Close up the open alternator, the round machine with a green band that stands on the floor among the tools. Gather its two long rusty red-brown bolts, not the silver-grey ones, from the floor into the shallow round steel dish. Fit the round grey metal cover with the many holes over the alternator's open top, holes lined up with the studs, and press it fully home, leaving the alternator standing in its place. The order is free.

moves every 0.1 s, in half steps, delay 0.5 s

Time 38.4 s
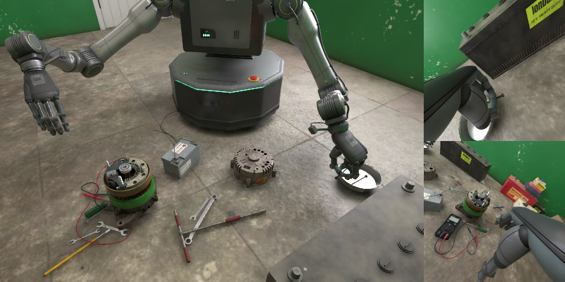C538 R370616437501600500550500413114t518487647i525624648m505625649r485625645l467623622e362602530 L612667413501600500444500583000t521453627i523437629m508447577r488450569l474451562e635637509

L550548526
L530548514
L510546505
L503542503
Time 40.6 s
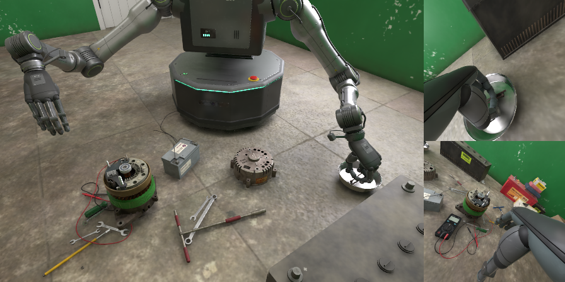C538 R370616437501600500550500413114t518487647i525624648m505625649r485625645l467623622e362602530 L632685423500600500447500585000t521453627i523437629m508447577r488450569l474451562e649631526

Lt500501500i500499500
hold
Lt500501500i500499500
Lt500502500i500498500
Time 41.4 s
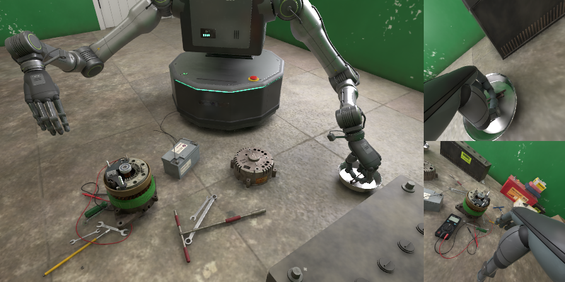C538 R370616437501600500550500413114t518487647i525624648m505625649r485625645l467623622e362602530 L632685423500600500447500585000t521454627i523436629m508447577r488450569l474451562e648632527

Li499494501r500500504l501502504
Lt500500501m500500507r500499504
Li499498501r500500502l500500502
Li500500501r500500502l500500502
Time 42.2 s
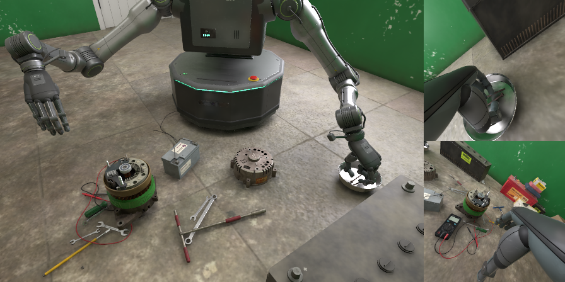C538 R370616437501600500550500413114t518487647i525624648m505625649r485625645l467623622e362602530 L632685423500600500447500585007t520461628i521424629m508449587r488451576l475454568e648631527

hold
Li500502501
hold
hold
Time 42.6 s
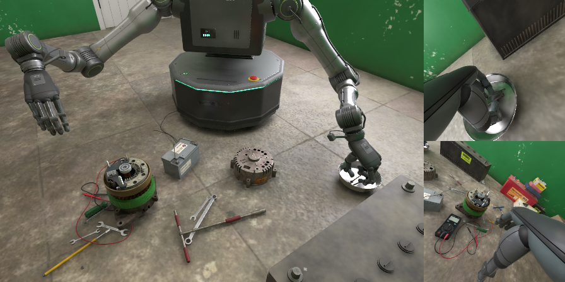C538 R370616437501600500550500413114t518487647i525624648m505625649r485625645l467623622e362602530 L633685423500600500447500585005t520460628i521426630m508449588r488452578l475454571e648631527

hold
L500488500
L500476500
L500456500i500500499
L498444501t500501500i500499499
L495436497500504500500t500505500i499495499
L486436494500508500500t500508500i499492500
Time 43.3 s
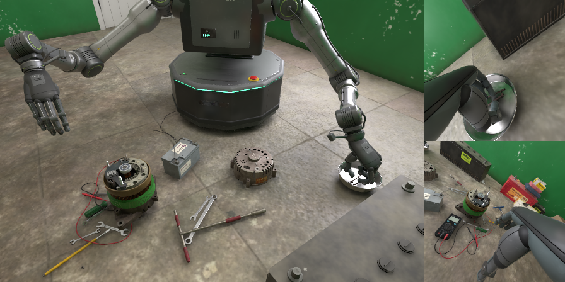C538 R370616437501600500550500413114t518487647i525624648m505625649r485625645l467623622e362602530 L633685423500600500447500585004t521460628i521428630m508449588r488452579l475453571e649631526

L470436486500518500500t500510500i499490500
L455440479500528500500t499510500i499490500
L443444474501538502500t498511503i498490503
L435452475501542502500t495511509i498489508
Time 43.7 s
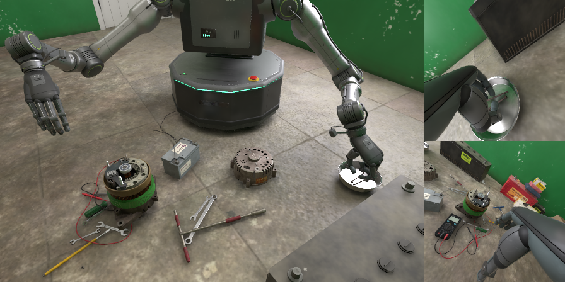C538 R370616437501600500550500413114t518487647i525624648m505625649r485625645l467623622e362602530 L632678423500600500447500585005t520461628i521427630m508449588r488452579l475453571e653626525

L437462480501542502500t496511514i498490513
L439470488498540501500t500509514i500493515
L446476494498538501500t503509510i500491510
L449480499501536502500t503511506i500492505
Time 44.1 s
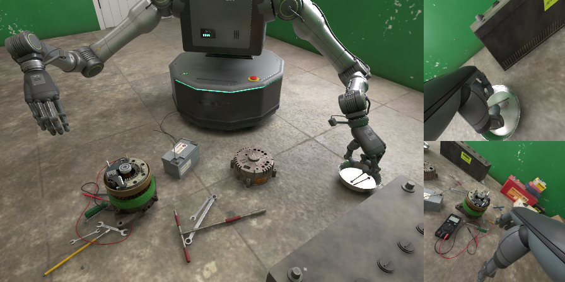C538 R370616437501600500550500413114t518487647i525624648m505625649r485625645l467623622e362602530 L628668421501600500455501589021t520471628i520417630m508449588r488452579l475453571e656623521

L451482499501534502500t501511502i500488501
L452482501501534502500t502512500i500488500
L453484503498534501500t501512500i500488500
L453484503498534501500t499512499i500490499
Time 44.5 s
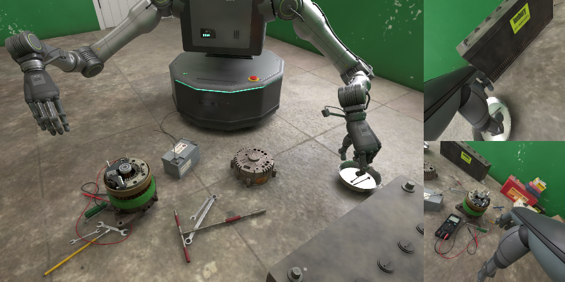C538 R370616437501600500550500413114t518487647i525624648m505625649r485625645l467623622e362602530 L616661417500600500482500598044t517487644i518401647m508449588r488452579l475453571e655622515

L453484503501534502500t498510499i501492499
L453484503501534502500
L453486505501534502500
L453490505500534500500
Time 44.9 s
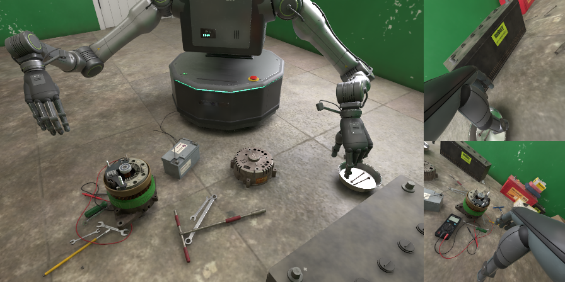C538 R370616437501600500550500413114t518487647i525624648m505625649r485625645l467623622e362602530 L607658417500600500504500600066t520501648i518386649m508449588r488452579l475453571e654622513

L451490505500534500500
L450490508500534500500
L450490508501534502500
L448492508501534502500
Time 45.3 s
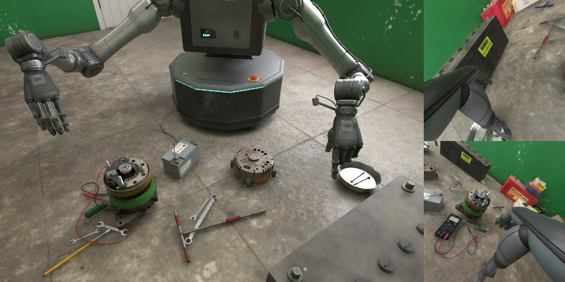C538 R370616437501600500550500413114t518487647i525624648m505625649r485625645l467623622e362602530 L598655418500600500525500597083t518513647i518376648m508449588r488452579l475453571e652623510

L448494508501534502500
L447496511500534500500
L445496511500534500500
L441496513500534500500
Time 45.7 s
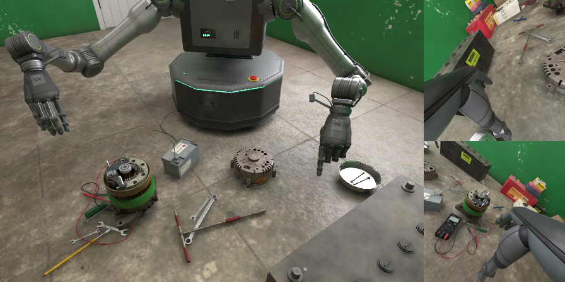C538 R370616437501600500550500413114t518487647i525624648m505625649r485625645l467623622e362602530 L590654419500600500545500589083t518513647i518376648m508449588r488452579l475453571e648626507

L439496513501534502500
L437498514501534502500
L437502518501534502500
L432504524500534500500
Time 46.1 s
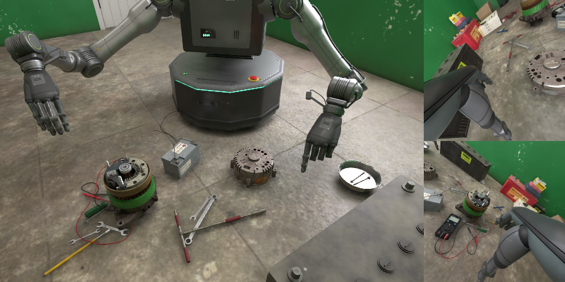C538 R370616437501600500550500413114t518487647i525624648m505625649r485625645l467623622e362602530 L581653421500600500561500580083t518513647i518376648m508449588r488452579l475453571e644628504

L430508531500534500500
L426510538500534500500
L423514542501534502500
L422516544501534502500
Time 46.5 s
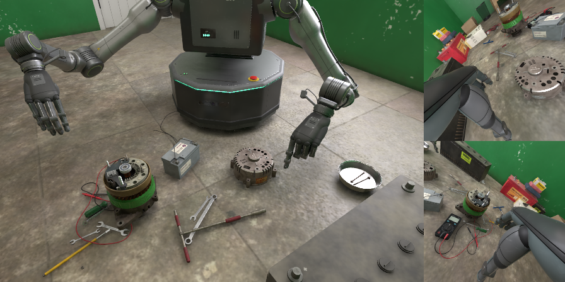C538 R370616437501600500550500413114t518487647i525624648m505625649r485625645l467623622e362602530 L569653424500600500578500563083t518513647i518376648m508449588r488452579l475453571e633635500

L427516542500530500500
L435516540500528500500
L444514535502524499500
L453512530502520499500
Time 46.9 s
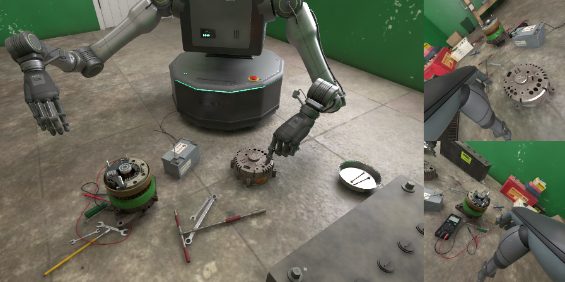C538 R370616437501600500550500413114t518487647i525624648m505625649r485625645l467623622e362602530 L557655429500600499589500545083t518513647i518376648m508449588r488452579l475453571e619643499

L463510522500514500500
L474506517501510502500
L484504509
hold
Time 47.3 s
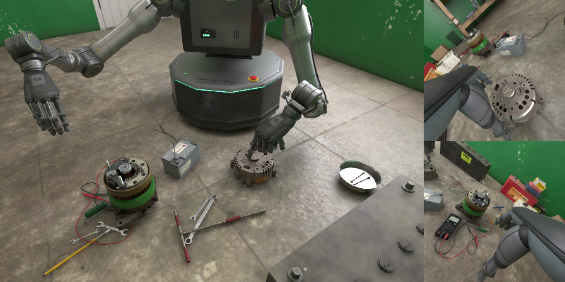C538 R370616437501600500550500413114t518487647i525624648m505625649r485625645l467623622e362602530 L545657436500600499596500529083t518513647i518376648m508449588r488452579l475453571e607648501

hold
hold
hold
Lt500503499i500495498m499499505r500500501
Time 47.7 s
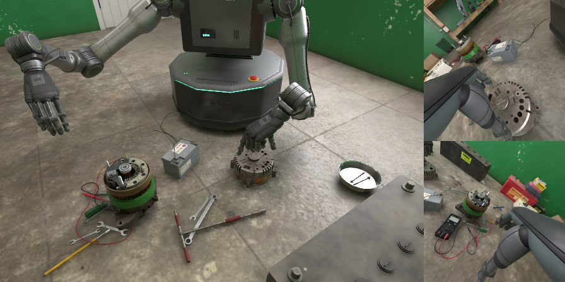C538 R370616437501600500550500413114t518487647i525624648m505625649r485625645l467623622e362602530 L538660441500600500598500519083t518513647i518376648m508449588r488452579l475453571e596652503

Lt499513494i502486493m498489522r499499513l500500503
Lt500522487i504478487m497453544r497474545l499495530
Lt500524483i506477482m499414536r494428552l494458553
Lt500518484m501417515r498406529l488410532
Lm498444493r500420496l489406495
Li501496495m499477492l494442474
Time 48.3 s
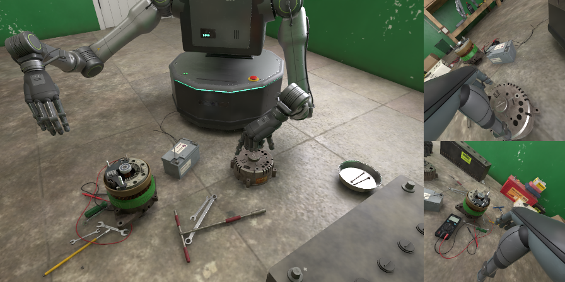C538 R370616437501600500550500413114t518487647i525624648m505625649r485625645l467623622e362602530 L537660441499600500598501518086t518515646i519373647m507448591r488452580l475453571e596652503

Lm499490496r501485492l500483486
Li500498498l501496496
Lt500498502i500502503m500499500r500499500
Lt501491510i501510511m501507507r499521510l500504504
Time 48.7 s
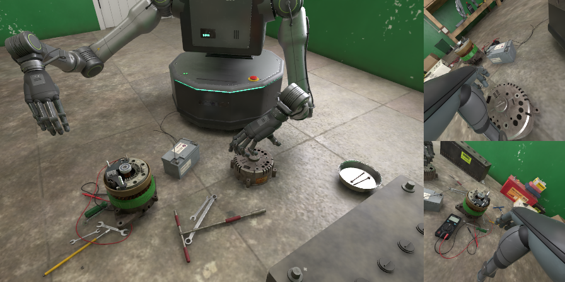C538 R370616437501600500550500413114t518487647i525624648m505625649r485625645l467623622e362602530 L537660441499600500598501518114t518542628i525349629m506361633r484371633l466387624e596652503

Lt501481517i503521519m502514514r500574506l504546524
Lt497474517i503522517m502523518r502599473l509587508
Lt501479511i502520512m502517513r503576451l510589469
Lt500488505m501516508r503532458l507552451
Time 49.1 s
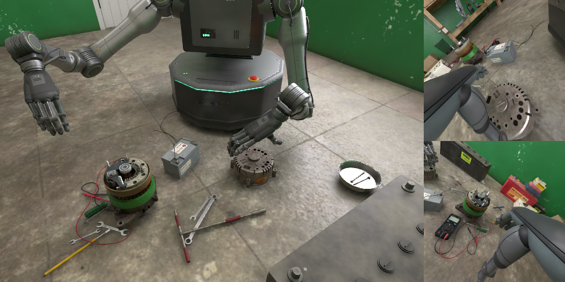C538 R370616437501600500550500413114t518487647i525624648m505625649r485625645l467623622e362602530 L537660441499600500598501518114t518543625i525346625m505346627r485345622l463353601e596652503

Lt501495502i500506502r501507479l502514465
Li500502501m500505502r501501492l500500488
Lt500495501i500504501m500503501r500500495l501499494
Lt500492501i500507501m500506501l501500496
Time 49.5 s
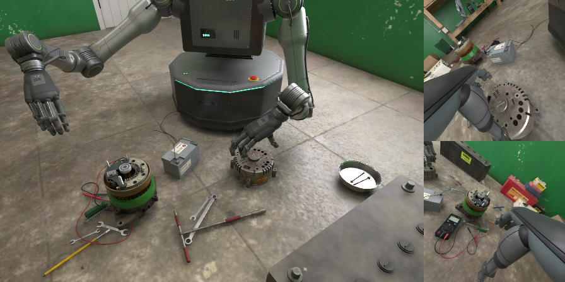C538 R370616437501600500550500413114t518487647i525624648m505625649r485625645l467623622e362602530 L537660441499600500598500519114t517521644i528367645m507364643r486437613l470424620e596652503

Lt500490501i500510501m500509501
L501502502500498500500t500490500i500510500m500511500
L501504502500496500500t500490500i500510500m500511500
L500506500500494500500t500489500i500510500m500510500
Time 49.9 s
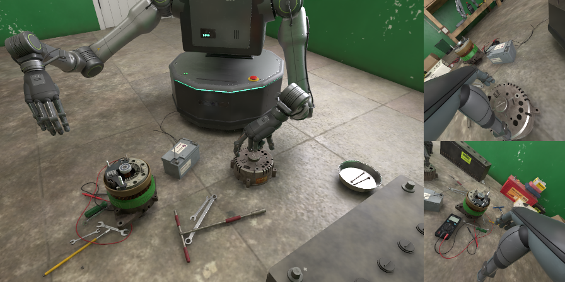C538 R370616437501600500550500413114t518487647i525624648m505625649r485625645l467623622e362602530 L537660441499600500598501519114t518513647i528375648m508375649r488452581l474453574e596652503

L500506500500492500500t500489500i500510500m500510500
L500506500500492500500t500489500i500511500m500511500
L502506499500492500500t500490500i500511500m500511500
L500506500500492500500t500497500i500504500m500505500
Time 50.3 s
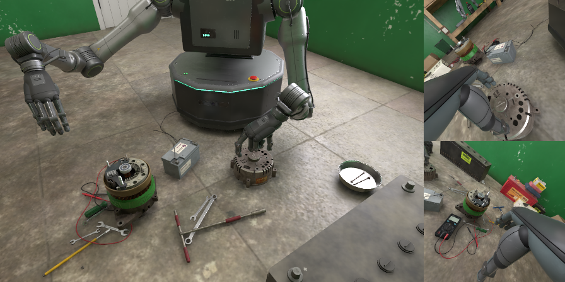C538 R370616437501600500550500413114t518487647i525624648m505625649r485625645l467623622e362602530 L537660441500600500598500519095t518500648i528389649m508386649r488452579l475454571e596652504

L500508500500492500500t500498500i500504500m500505500
L500508500500492500500t500498500m500504500
L499506498500494500500t500495499i500504499m500504499r500500499
L499506498500494500500t500501500i500501500m500501500r501500500
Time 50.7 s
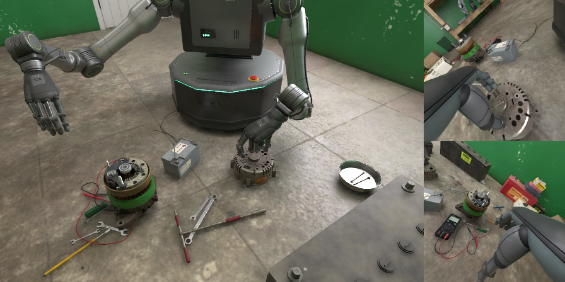C538 R370616437501600500550500413114t518487647i525624648m505625649r485625645l467623622e362602530 L537661441500600500597500524068t518486648i528402650m508400649r488452579l475454571e595653505

L500506500499492498500t500499500i500501500m500501500r501500500
L500508500499492498500i500499500r500500501
L500508500498492501500t500499500r499500500
L500506500498494501500
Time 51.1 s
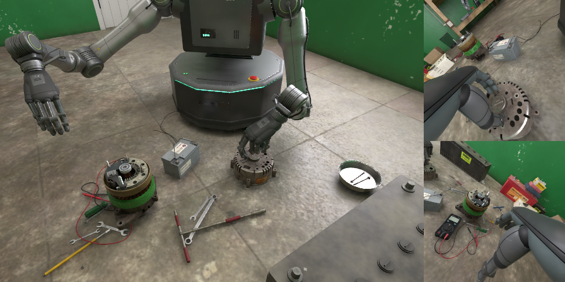C538 R370616437501600500550500413114t518487647i525624648m505625649r485625645l467623622e362602530 L537663441500600500596500528058t518482648i528407649m508407649r488452579l475454571e594653507

L500506500500494500500
L500504500500494500500
hold
L500502500
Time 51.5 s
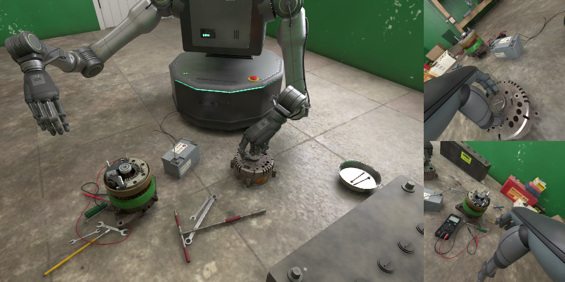C538 R370616437501600500550500413114t518487647i525624648m505625649r485625645l467623622e362602530 L537664441501600500595499533055t518481648i528408649m508408649r489452579l475454571e593654509

L500500500500498500500
hold
L500500500
hold
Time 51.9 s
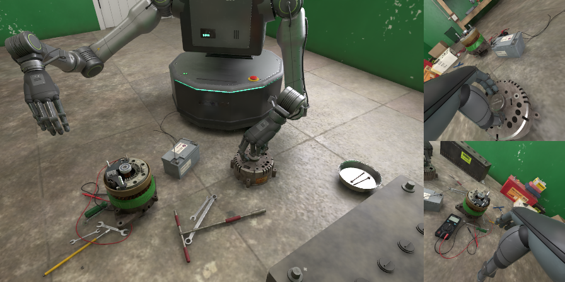C538 R370616437501600500550500413114t518487647i525624648m505625649r485625645l467623622e362602530 L537666441500600500593500536055t518481648i528408649m508408649r488452579l475454571e593655510

hold
hold
hold
L500500500
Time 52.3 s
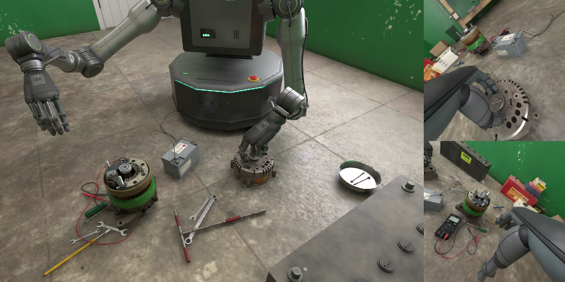C538 R370616437501600500550500413114t518487647i525624648m505625649r485625645l467623622e362602530 L537666441500600500593499537055t518481648i528408649m508408649r488452579l475454571e592655511

L500502500
hold
L500502500
L500502500
hold
L501502502m500499500
L501504502
hold
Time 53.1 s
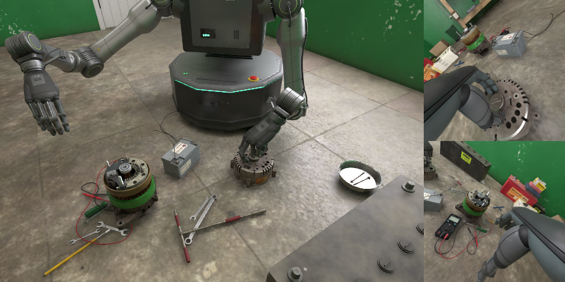C538 R370616437501600500550500413114t518487647i525624648m505625649r485625645l467623622e362602530 L537667441500600500593499537055t518481648i528408649m508408649r488452579l475454571e592655511

hold
L502502499500500500500t500497500i500503500m500503500
Lt500495500i500504500m500505500
hold
Lt500495500i500505500m500505500
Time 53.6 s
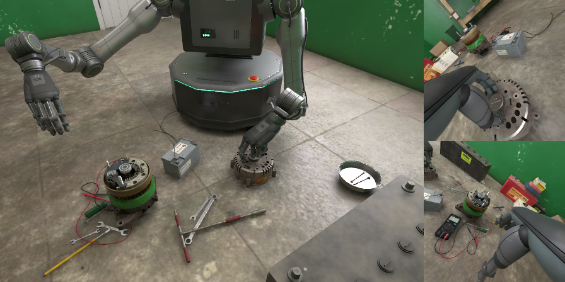C538 R370616437501600500550500413114t518487647i525624648m505625649r485625645l467623622e362602530 L537667441500600500593500537055t518481648i528408649m507408649r488452579l475454571e592655512

L500500500t500495500m500504500
Lt500495500i500505500m500505500
Lt500495500i500505500m500505500
Lt500494500i500505500m500505500
Li500505500m500499500
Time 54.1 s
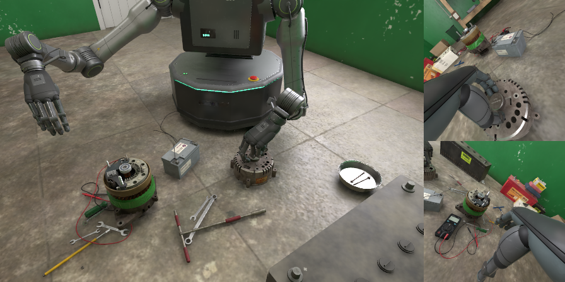C538 R370616437501600500550500413114t518487647i525624648m505625649r485625645l467623622e362602530 L537667441500600500593500537049t518479648i528411649m507413649r488452579l475454571e592655512

L501502502t500498500i500501500m500501500
Lt501487497i499505499m500506498r500500498l500500499
Lt502474493i498511497m500514495r500500496l501500497
Lt504464488i498518495m499518493
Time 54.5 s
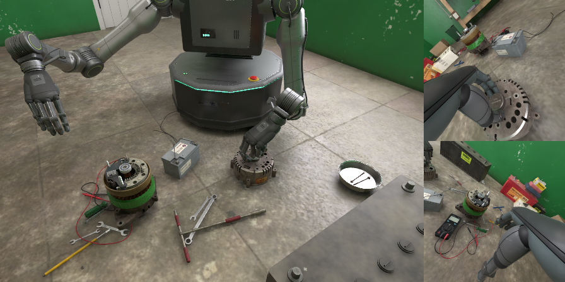C538 R370616437501600500550500413114t518487647i525624648m505625649r485625645l467623622e362602530 L537667441500600500593500537040t518475648i528417649m507418649r488452579l475454571e592655512

L500500500r500500496l501499497
L500500500t504465488i498518495m499519493r500500497l501499497
Lr500500497l501499497
Lr500499497l500499497
L500502500
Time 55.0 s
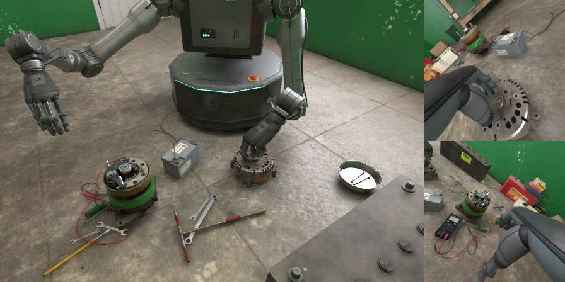C538 R370616437501600500550500413114t518487647i525624648m505625649r485625645l467623622e362602530 L537667441500600500593500537035t517472648i528418649m507419649r488452576l475454569e592655512

Lr500499497l500499497
hold
Lr500499497l500499498
hold
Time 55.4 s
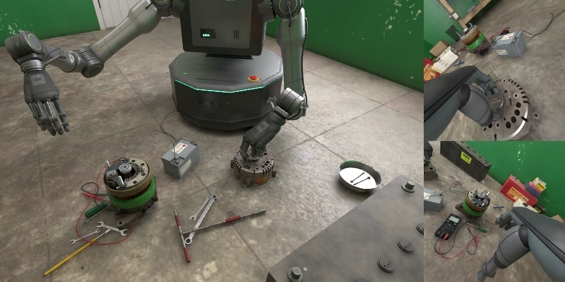C538 R370616437501600500550500413114t518487647i525624648m505625649r485625645l467623622e362602530 L537667441501600500593499537034t517471648i529419649m506420649r488452572l475453565e592655512

hold
L500498500r499498499l500499499
L500496500
L500492500
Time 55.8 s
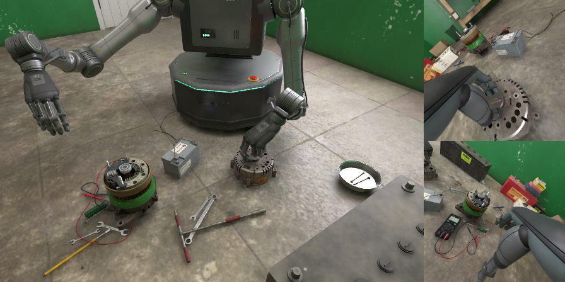C538 R370616437501600500550500413114t518487647i525624648m505625649r485625645l467623622e362602530 L537667441501600500593499537034t517471648i529419649m506420649r488451569l474451562e592655512

L500486500
L500480500
L500476500
L500474500
L500470500
L500472500
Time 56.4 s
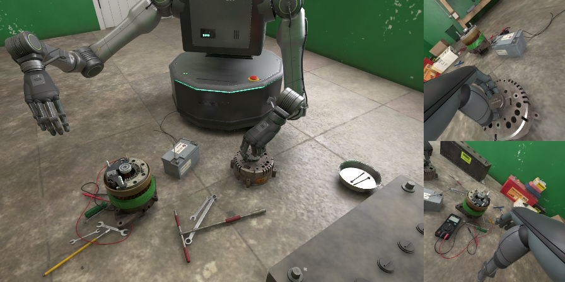C538 R370616437501600500550500413114t518487647i525624648m505625649r485625645l467623622e362602530 L537666441501600500593499537034t518471648i529419649m506420649r488449567l474450560e592655511

L500478500
L500486500
hold
hold
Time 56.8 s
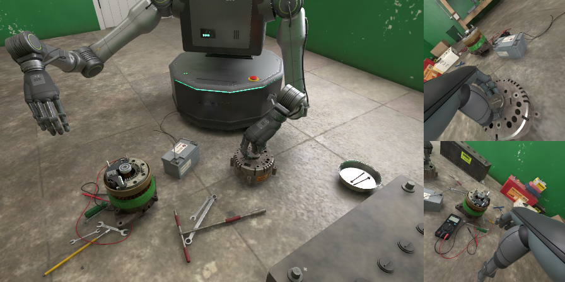C538 R370616437501600500550500413114t518487647i525624648m505625649r485625645l467623622e362602530 L537662441500600500593500537034t518471648i529419649m506420649r488449567l474450560e593654509

hold
hold
L498490494
L494484489
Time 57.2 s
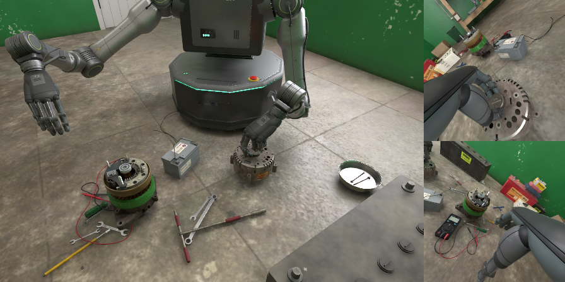C538 R370616437501600500550500413114t518487647i525624648m505625649r485625645l467623622e362602530 L537660441500600500593500537034t518471648i529419649m506420649r488449567l474450560e593654507

L489474480
L484468476i497519494
L479460469
L474454464
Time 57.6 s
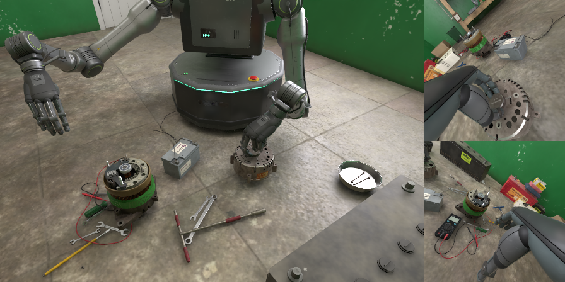C538 R370616437501600500550500413114t518487647i525624648m505625649r485625645l467623622e362602530 L537660441500600500593500537034t518471648i529419649m506420649r488449567l474450560e593654507

L473450460
L471448461
L469448462
L469450462
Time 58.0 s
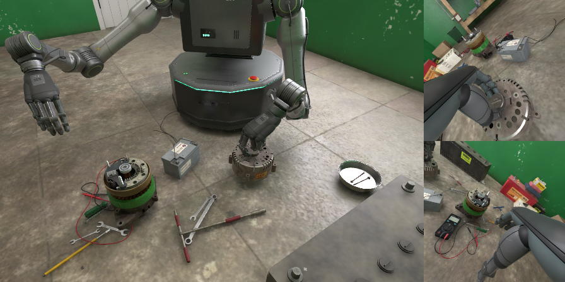C538 R370616437501600500550500413114t518487647i525624648m505625649r485625645l467623622e362602530 L534655437500600500593500537034t518471648i528419649m506420649r488449567l474450560e591652501

L467450462
L465450463
L463450464
L464450465
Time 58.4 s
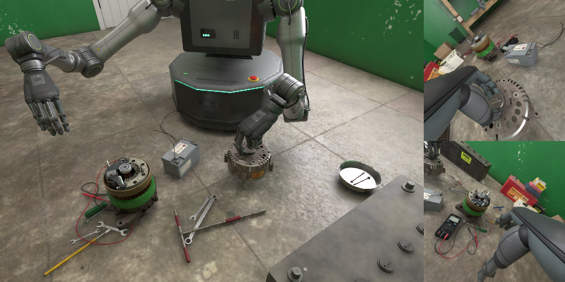C538 R370616437501600500550500413114t518487647i525624648m505625649r485625645l467623622e362602530 L529647430500600500593500537034t518471648i528419649m506420649r488449567l474450560e586647490

L464448465
L462446466498500501500
L458446467
L457446470
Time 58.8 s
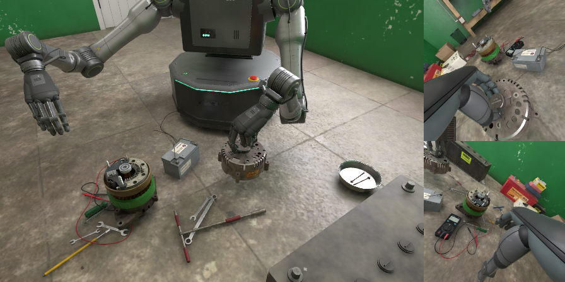C538 R370616437501600500550500413114t518487647i525624648m505625649r485625645l467623622e362602530 L523639423500600500593499537034t518471648i528419649m506420649r488449567l474450560e579642480

L455446470498502501500
L455446470
L452448469
L450450470500502500500t502466488m501517493
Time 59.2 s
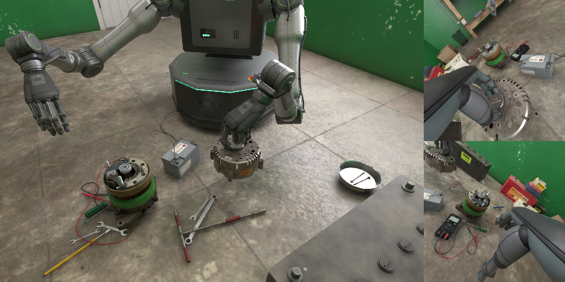C538 R370616437501600500550500413114t518487647i525624648m505625649r485625645l467623622e362602530 L515631417500600500593499537034t518471648i528419649m506420649r488449567l474450560e572636471

L451450472
L452452474497502499500
L450454474
L448458477498502501500
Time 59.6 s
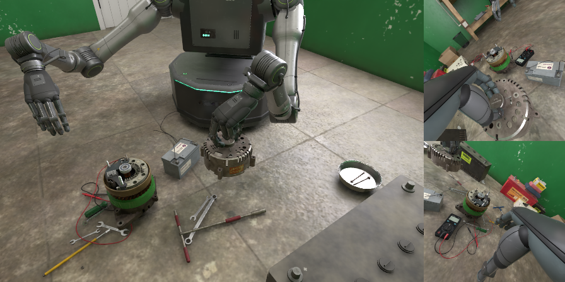C538 R370616437501600500550500413114t518487647i525624648m505625649r485625645l467623622e362602530 L508623412500600500593500536034t518471648i528419649m506420649r488449567l474450560e566631465

L448460477
L447464479
L446468482
L447474485
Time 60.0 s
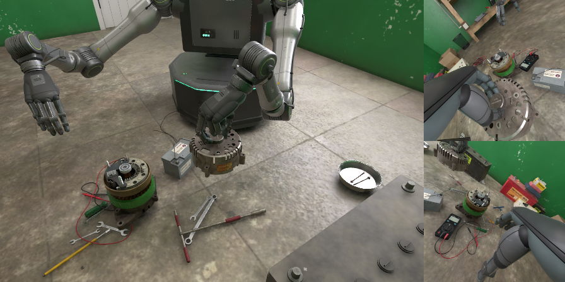C538 R370616437501600500550500413114t518487647i525624648m505625649r485625645l467623622e362602530 L498615407501600500594499535034t518471648i529419649m508420649r488449567l474450560e555621458

L446476488
L443478491
L439480492
L437480495
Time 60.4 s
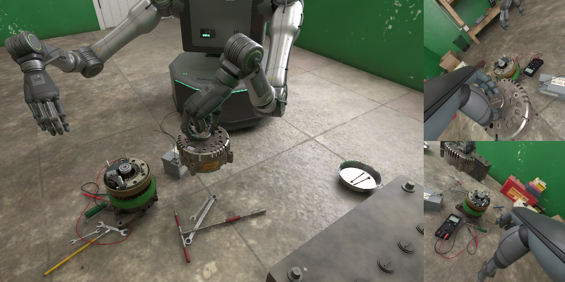C538 R370616437501600500550500413114t518487647i525624648m505625649r485625645l467623622e362602530 L488609403501600500594499535034t518471648i529419649m508420649r488449567l474450560e547614454

L436482495
L434482498
L432484499
L430484499498500501500
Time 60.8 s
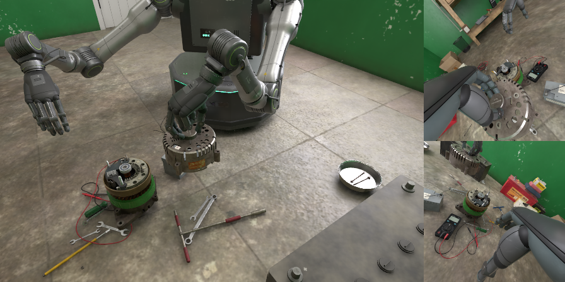C538 R370616437501600500550500413114t518487647i525624648m505625649r485625645l467623622e362602530 L478606401501600500594499535034t518471648i529419649m508420649r488449567l474450560e539609454

L430486499
L430486499
L430486499
L430488497
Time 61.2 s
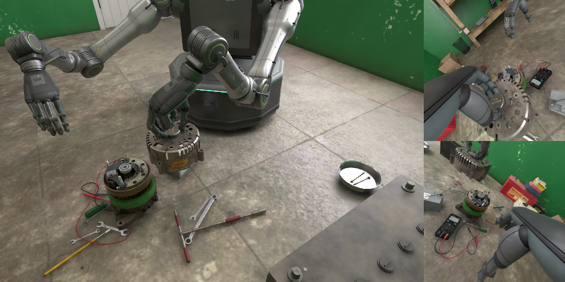C538 R370616437501600500550500413114t518487647i525624648m505625649r485625645l467623622e362602530 L466604400501600500594499535034t518471648i529419649m508420649r488449567l474450560e531604454

L427490496
L425494495
L424496491
L424498491
